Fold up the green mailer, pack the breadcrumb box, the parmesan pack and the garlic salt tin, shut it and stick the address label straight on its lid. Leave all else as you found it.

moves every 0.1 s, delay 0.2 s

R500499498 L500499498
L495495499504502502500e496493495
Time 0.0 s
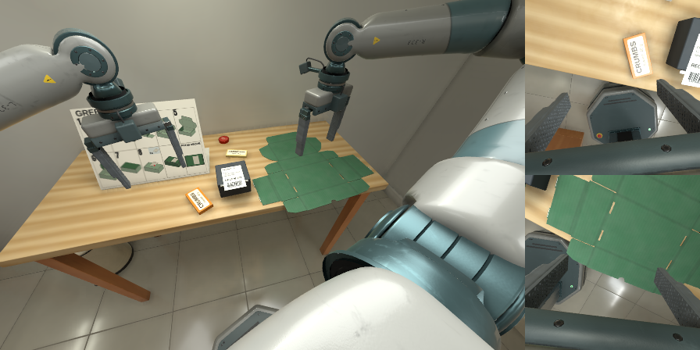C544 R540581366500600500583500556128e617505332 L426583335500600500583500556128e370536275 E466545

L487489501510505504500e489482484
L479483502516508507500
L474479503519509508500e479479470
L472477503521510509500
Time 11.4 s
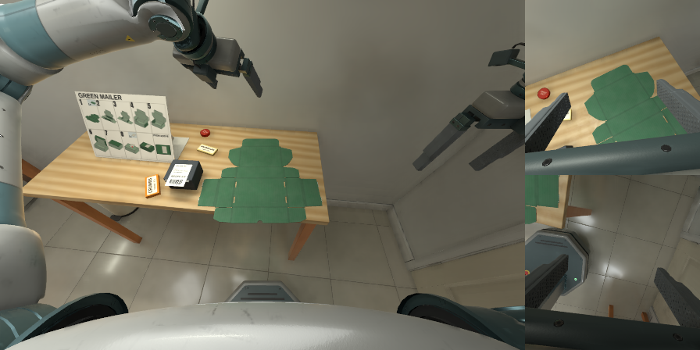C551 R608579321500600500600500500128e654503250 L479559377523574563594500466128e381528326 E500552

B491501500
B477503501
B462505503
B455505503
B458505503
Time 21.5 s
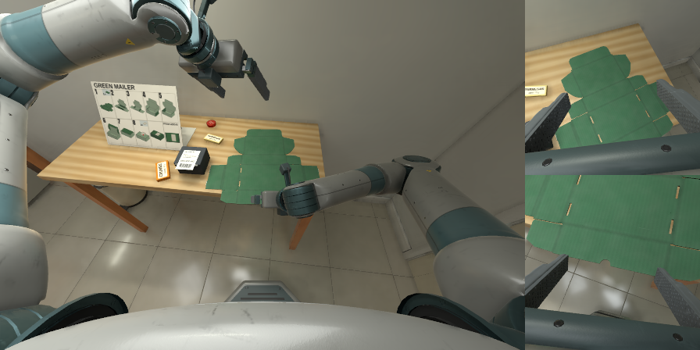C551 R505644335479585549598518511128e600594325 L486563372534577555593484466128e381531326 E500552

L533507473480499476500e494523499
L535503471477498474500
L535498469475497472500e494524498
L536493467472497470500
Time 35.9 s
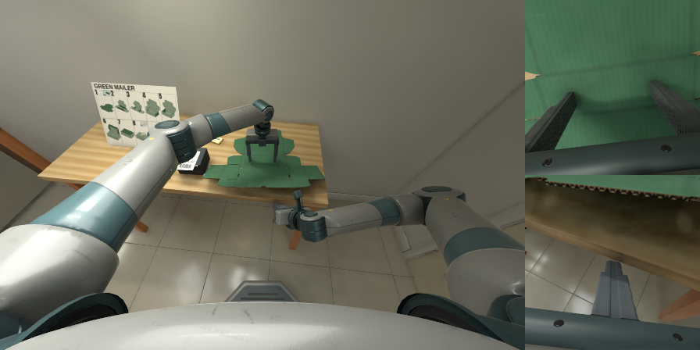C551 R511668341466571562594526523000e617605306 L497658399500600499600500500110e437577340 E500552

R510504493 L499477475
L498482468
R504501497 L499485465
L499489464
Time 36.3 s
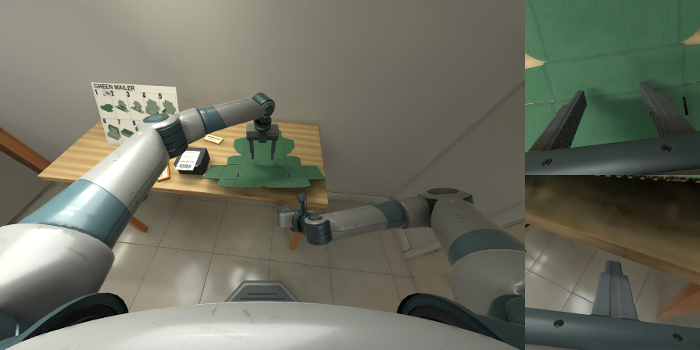C551 R514670339466571562594526523000e619605305 L497651395500600501600500500080e432573341 E500552

L499493464
L499497463e483501498
L499500465
L499504473
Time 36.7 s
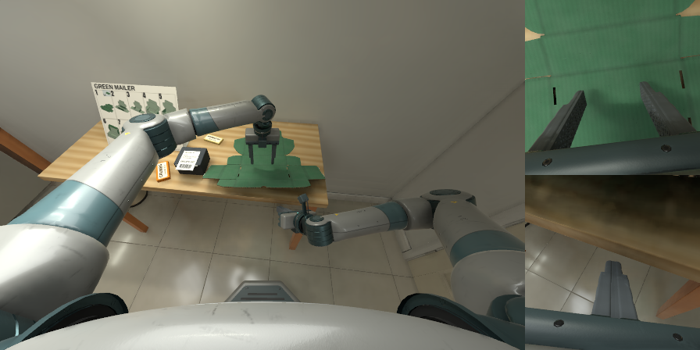C551 R515670339466571562594526523000e620604304 L497647383500600501600500500080e423573340 E500552

L499509483
L499513492
L499515496
L499516498
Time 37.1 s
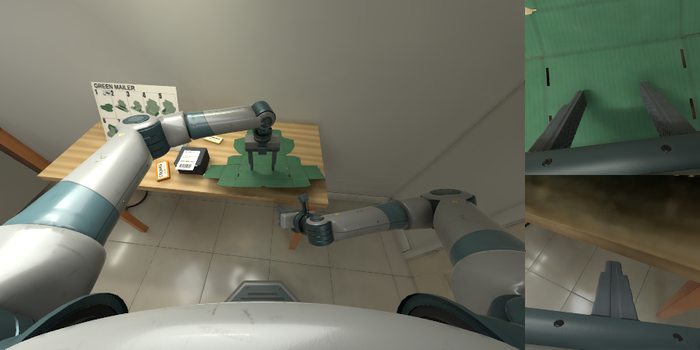C551 R515670339466571562594526523000e620604304 L497649377500600501600500500080e421574340 E500552

L500516497
L500516497
L500515497
L499513498
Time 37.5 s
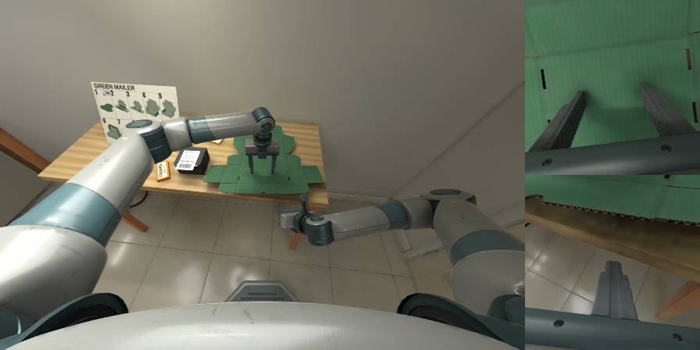C551 R515670339466571562594526523000e620604304 L497654376500600500600500500080e421576339 E500552

L499510498
L499508499
L499507499
L499506499
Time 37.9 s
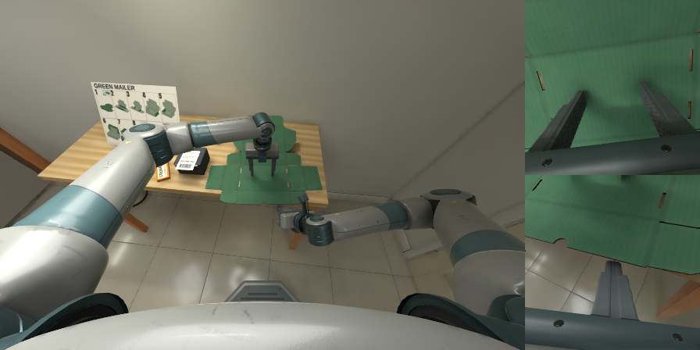C551 R515670339466571562594526523000e620604304 L497658376500600500600500500080e421579338 E500552

L499506499
hold
hold
hold
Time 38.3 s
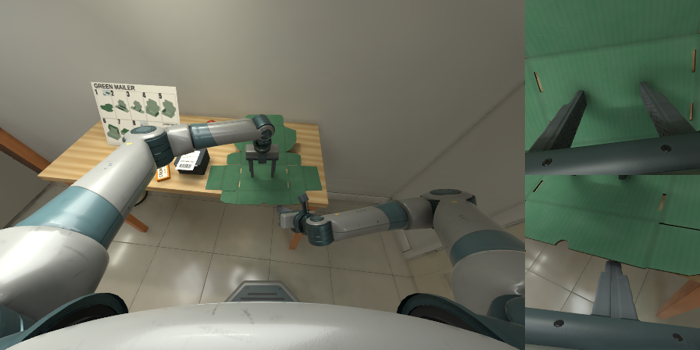C551 R515670339466571562594526523000e620604305 L497660376500600500600500500079e422580338 E500552

R499494504
R499487507
R499481508
R500478505
R500477505e502485510
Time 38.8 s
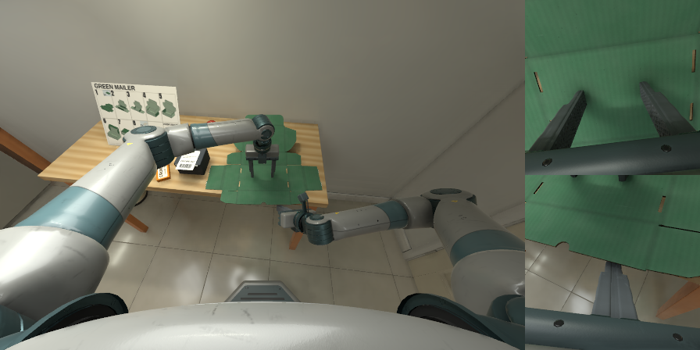C551 R515668341466571562594526523000e620603306 L497660376500600500600500500079e422580338 E500552

R500476507
R499476509
R499476511
R499476513 L499504498
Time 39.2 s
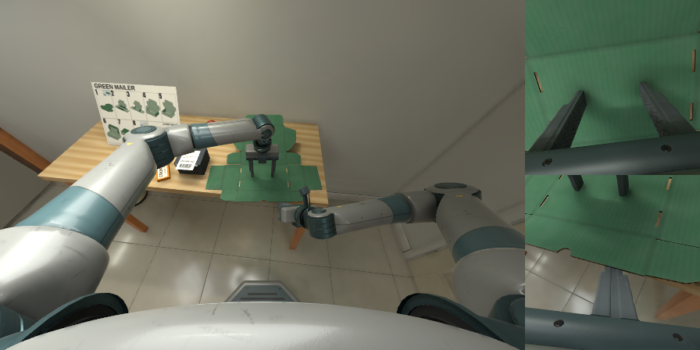C551 R515662342466571561594526523000e621600308 L497660376500600500600500501080e422580338 E500552

R499477515
R499481515
R499484515
R499487515e500485508
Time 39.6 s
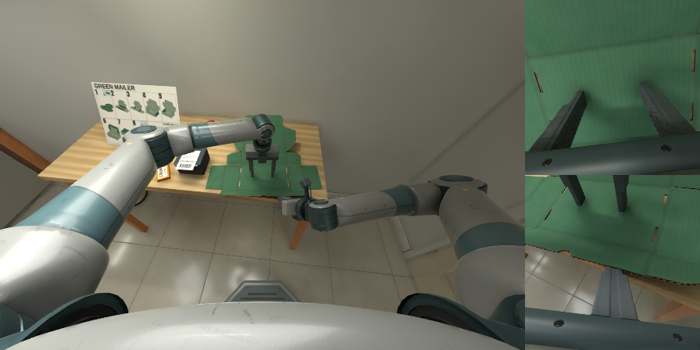C551 R515655346466571561594526523000e621594311 L497659376500600500600500501080e422580338 E500552

R498488517
R498491519
R499493520
R499496519
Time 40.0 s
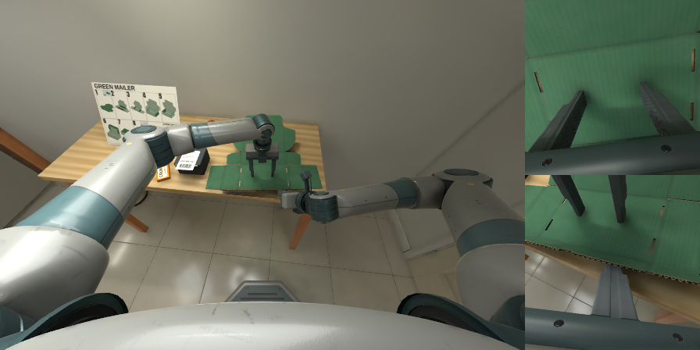C551 R515652349466571561594526523000e621592312 L497659377500600501600500501079e422580338 E500552

R500497518
R500500516
R500501515
R499502513
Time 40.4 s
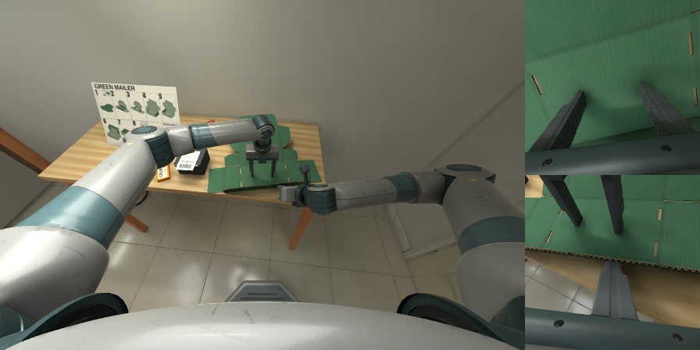C551 R515651354465571561594526523000e621589313 L497660376500600501600500501080e422580338 E500552

R499502512
hold
R499500506
hold
